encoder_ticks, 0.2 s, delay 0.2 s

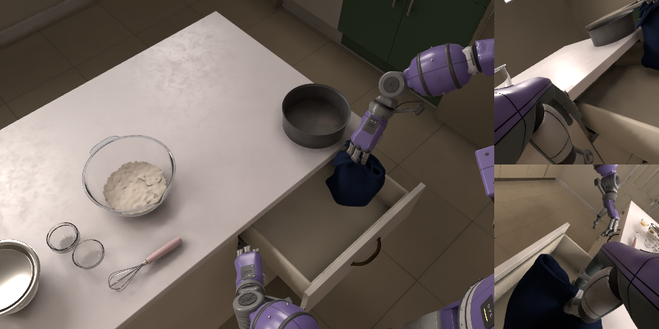R joints 64 112 -89 106 143 -46 -94, 226 -457 993, 0 0 -100, 58 81 0, 3, tips 17 34 125, 22 52 126, 3 51 126, -13 47 121. L joints 90 -5 -136 42 -165 -35 -91, 506 -151 904, -10 -29 -95, -24 93 -26, 45, tips 15 -17 124, 21 -77 125, 4 -77 125, -13 -78 121. Torso joints 525. Camera 510 310 2047, 3 -57 -82, -100 -5 0
2773,3322,1040,3256,3672,1529,982,3,17,34,125,22,52,126,3,51,126,-13,47,121,3074,1991,506,2521,171,1650,1013,45,15,-17,124,21,-77,125,4,-77,125,-13,-78,121,525

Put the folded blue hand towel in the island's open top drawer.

2786,3268,952,3216,3705,1584,907,0,19,70,107,18,28,114,5,38,119,-12,47,121,3074,1991,506,2520,171,1649,1013,46,15,-16,124,21,-77,125,4,-77,125,-12,-77,122,525
